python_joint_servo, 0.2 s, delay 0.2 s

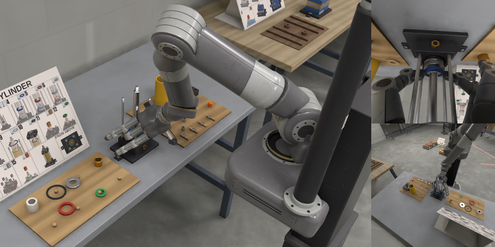R joints -44 53 -39 136 -3 -50 -32, 586 31 73, 67 0 -74, 0 100 0, 40, tips 0 -31 158, 30 110 168, 0 32 160, -30 111 168. Torso joints 830. Base. Camera -253 967 1101, 44 -65 -62, -78 -62 10
arm.servo_j([-0.777, 0.918, -0.688, 2.373, -0.060, -0.874, -0.550])
arm.gripper.move(0.040)
arm.move_thumb(0.000, -0.031, 0.158)
arm.move_index(0.030, 0.110, 0.168)
arm.move_middle(0.000, 0.032, 0.160)
arm.move_ring(-0.030, 0.111, 0.168)
torso.move(0.830)
base.move(0.000, 0.000, 0.000)

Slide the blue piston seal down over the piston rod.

arm.servo_j([-0.769, 0.940, -0.677, 2.365, -0.043, -0.890, -0.547])
arm.gripper.move(0.025)
arm.move_thumb(0.000, -0.029, 0.157)
arm.move_middle(0.000, 0.028, 0.159)
